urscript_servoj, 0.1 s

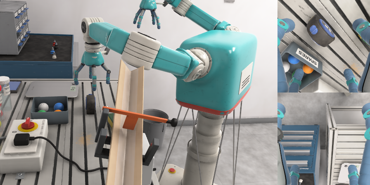R joints 115 25 -53 73 106 -115 -10, 419 2 287, 0 0 -100, 0 100 0, 126, tips 0 -73 123, 72 0 123, 0 72 123, -72 0 123. L joints 31 110 -17 113 -68 90 -107, 353 476 129, 0 0 -100, -67 -74 0, 105, tips 0 59 123, 59 0 123, 0 -59 123, -59 0 123. Torso joints 308. Camera -334 1240 558, 48 -78 -41, -83 -55 8
servoj([2.0123, 0.4322, -0.9327, 1.2748, 1.8452, -2.0108, -0.1674]) # right
rq_move(0) # right
set_thumb([0.000, -0.073, 0.123]) # right
set_index([0.072, 0.000, 0.123]) # right
set_middle([0.000, 0.072, 0.123]) # right
set_ring([-0.072, 0.000, 0.123]) # right
servoj([0.5331, 1.9214, -0.2981, 1.9801, -1.1948, 1.5631, -1.8667]) # left
rq_move(43) # left
set_thumb([0.000, 0.059, 0.123]) # left
set_index([0.059, 0.000, 0.123]) # left
set_middle([0.000, -0.059, 0.123]) # left
set_ring([-0.059, 0.000, 0.123]) # left
set_torso([0.308])

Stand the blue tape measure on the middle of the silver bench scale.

servoj([0.5284, 1.9117, -0.3029, 1.9655, -1.2147, 1.5604, -1.9142]) # left
rq_move(41) # left
set_index([0.060, 0.000, 0.123]) # left
set_middle([0.000, -0.060, 0.123]) # left
set_ring([-0.060, 0.000, 0.123]) # left
